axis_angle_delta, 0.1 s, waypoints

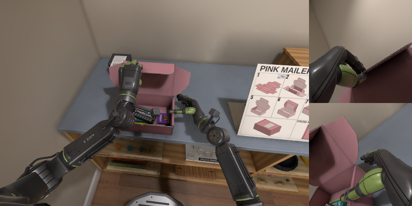R 521 -44 67, 29 94 -19, 95 -30 -2, 96, tips 30 -12 123, 21 105 124, 4 106 126, -12 107 122, -28 104 102. L 556 114 222, 93 -2 -36, -36 1 -93, 0, tips 15 -38 124, 20 -52 125, 4 -52 124, -13 -51 122, -27 -55 109. Base. Head 6 50. Camera 95 8 576, 64 7 -77, 10 -99 0

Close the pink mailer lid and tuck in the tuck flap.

right position: -0.2 0.0 -0.9; rotation: -0.92 -0.29 0.26 0.9; thumb: -1.7 0.4 0.0; index: -0.1 0.0 0.0; middle: 0.0 0.0 0.0; ring: 0.0 0.0 0.0; little: 0.0 0.0 0.0
left position: -2.9 0.1 2.1; rotation: -0.12 0.99 0.04 2.6; thumb: 0.2 -1.7 -0.7; index: 0.0 1.0 -0.4; middle: 0.0 0.4 -0.2; ring: 0.1 0.7 -0.3; little: 0.0 0.0 0.0
base: 0.0 0.0 0.0
head: 0.6 -0.1
